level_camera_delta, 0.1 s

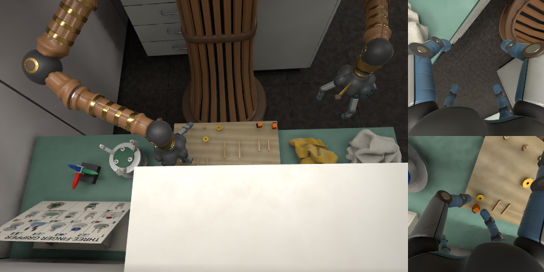R -220 1039 284, 0 100 0, 92 0 -40, 38, tips 0 -28 179, 146 0 157, 0 29 179, -146 0 158. L 457 1016 514, 0 100 0, -100 0 2, 150, tips 0 85 179, 85 0 179, 0 -84 179, -84 0 179. Base. Camera 1125, -10 94 34, 99 10 0

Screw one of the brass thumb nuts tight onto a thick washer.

R514513501499499499501t500500500i500500500m500500500r501500500 L500500500500500500501t500500500i500500500m500500500r500500500
